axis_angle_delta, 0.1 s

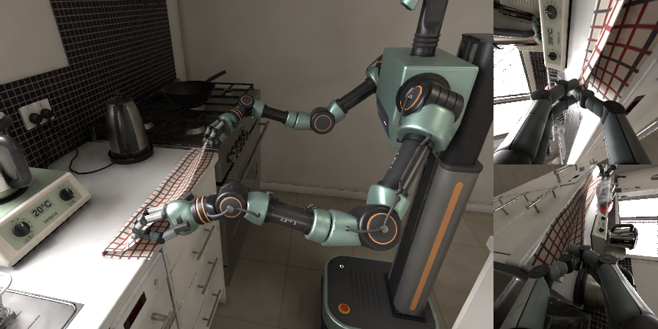R 722 44 961, 41 84 -34, 15 31 94, 0, tips 0 1 143, 12 -5 144, -12 6 148. L 717 547 962, 91 23 -34, -33 -8 -94, 0, tips 0 3 144, 12 -3 148, -12 0 146. Camera 345 1008 1432, 20 -85 -49, -97 -22 -2

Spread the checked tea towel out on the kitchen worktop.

right position: 1.2 -0.1 1.2; rotation: -0.17 0.15 -0.97 2.6; thumb: 0.0 2.5 -1.8; index: 0.0 -1.9 -1.2; middle: 0.0 -2.7 -1.5
left position: 0.7 0.1 1.0; rotation: -0.12 0.10 0.99 0.5; thumb: 0.0 -2.9 -2.0; index: 0.0 2.7 -1.7; middle: 0.0 2.3 -1.5
